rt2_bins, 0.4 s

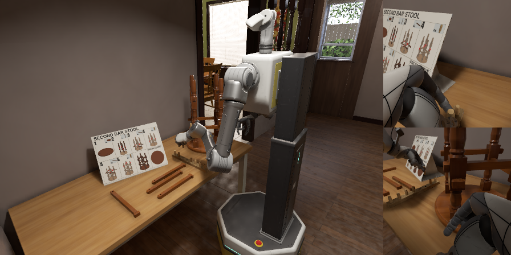R 253 -199 740, -20 54 -82, 94 35 0, 17, tips 15 27 134, 17 74 136, 6 47 80, -11 43 72. L 514 153 729, 34 -46 -82, -81 -58 -2, 1, tips 17 -38 133, 17 -62 135, 7 -48 68, -11 -46 60. Base. Camera -406 1141 1411, 60 -70 -39, -77 -63 -4

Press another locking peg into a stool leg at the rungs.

0 128 128 128 128 128 128 238 129 137 126 129 122 126 128 128 127 128 129 127 131 121 158 128 129 74 254 128 128 128 128 128 128 128 128 128 128 128 128 128 128 128
